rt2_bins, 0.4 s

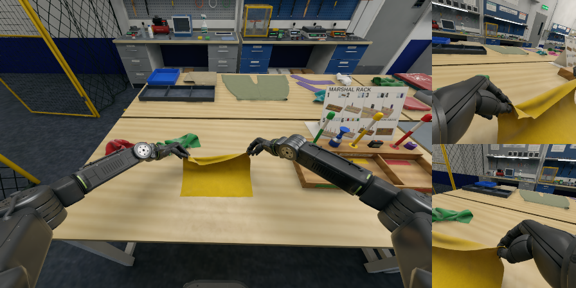R 595 -146 120, 1 57 -82, 100 -1 0, 0, tips 13 37 104, 18 46 105, 3 45 104, -11 40 102, -23 42 92. L 603 131 90, -9 -74 -66, -99 12 1, 0, tips 13 -36 105, 18 -44 106, 2 -41 107, -11 -38 102, -23 -39 92. Base. Head 0 45. Camera 136 0 635, 70 0 -71, 0 -100 0

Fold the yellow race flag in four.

0 137 129 111 128 128 128 255 128 128 128 128 128 128 128 128 128 128 128 128 128 128 128 129 127 123 128 128 128 255 128 128 128 128 128 128 128 128 128 128 128 128 128 128 128 128 128 128 128 128
